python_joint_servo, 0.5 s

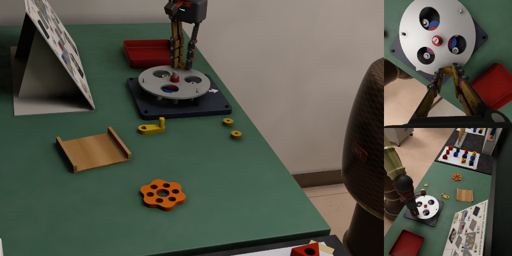R joints 35 30 27 79 0 44 104, 559 -364 77, 0 0 -100, 67 -75 0, 23. Torso joints 255. Camera 1029 952 693, -31 -80 -51, -95 31 9
arm.servo_j([0.604, 0.516, 0.479, 1.382, 0.001, 0.763, 1.807])
arm.gripper.move(0.023)
torso.move(0.255)

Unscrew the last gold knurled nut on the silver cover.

arm.servo_j([0.601, 0.508, 0.483, 1.387, -0.006, 0.757, 0.772])
arm.gripper.move(0.015)
